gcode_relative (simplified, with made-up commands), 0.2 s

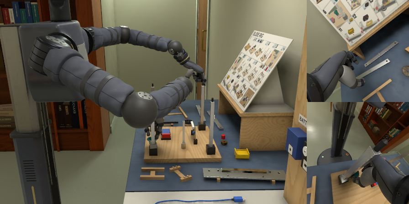R 367 -73 903, -11 -13 -99, -74 67 -1, 14, tips 14 26 125, 15 67 125, 7 43 74, -10 40 66, -22 39 59. L 595 346 973, 0 0 -100, -100 3 0, 35, tips 15 -12 124, 15 -81 125, 7 -44 74, -10 -40 66, -21 -39 60. Base. Camera 362 -1112 1362, 1 95 -30, 100 -2 -2

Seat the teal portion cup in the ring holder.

T1 G91 G1 X0.0 Y-0.1 Z-1.6 A0.0 B0.0 C0.0 S14.0
T2 G91 G1 X0.0 Y0.0 Z0.0 A0.0 B0.0 C0.0 S34.5
